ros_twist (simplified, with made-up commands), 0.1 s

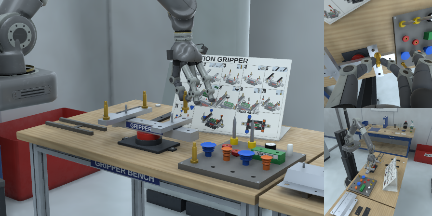R 595 -148 181, -1 -6 -100, -11 -99 6, 8, tips 0 -16 175, 30 94 176, 0 15 177, -30 94 176. Base. Camera -640 -1367 555, 66 71 -24, 73 -68 -1

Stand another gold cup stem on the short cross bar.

twist: {linear: {x: 0.015, y: 0.034, z: -0.037}, angular: {x: 0.00, y: 0.00, z: 0.00}}
gripper: {position: 0.000}
thumb: {thumb_x: 0.000, thumb_y: 0.000, thumb_z: 0.000}
index: {index_x: 0.000, index_y: 0.000, index_z: 0.000}
middle: {middle_x: 0.000, middle_y: 0.000, middle_z: 0.000}
ring: {ring_x: 0.000, ring_y: 0.000, ring_z: 0.000}
cmd_vel: {linear: {x: 0.000, y: 0.000}, angular: {z: 0.00}}
